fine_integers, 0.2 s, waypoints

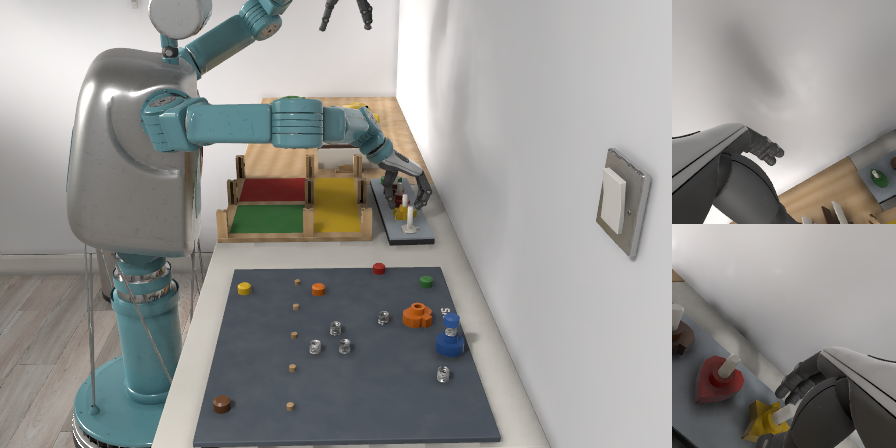R 621 -240 53, 4 2 -100, 98 -19 3, 43, tips 15 18 124, 21 76 126, 4 75 125. L 562 81 413, 0 0 -100, -100 0 0, 96, tips 15 12 123, 21 -106 124, 4 -106 125. Base. Camera 103 -1614 652, 23 88 -41, 97 -25 0
62083,-24037,5300,24090,19984,641,4260,1481,1780,12437,2124,7552,12563,391,7528,12538,56155,8102,41325,22214,-22212,-3,9600,1519,1197,12310,2118,-10566,12424,410,-10619,12530,0,0,0

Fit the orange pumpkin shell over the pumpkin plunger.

62100,-23987,6787,24090,19988,645,4298,1486,1754,12436,2120,7560,12560,395,7537,12534,56151,8104,41328,22215,-22213,-2,9600,1519,1197,12310,2118,-10566,12424,410,-10619,12530,-1,-12,-1
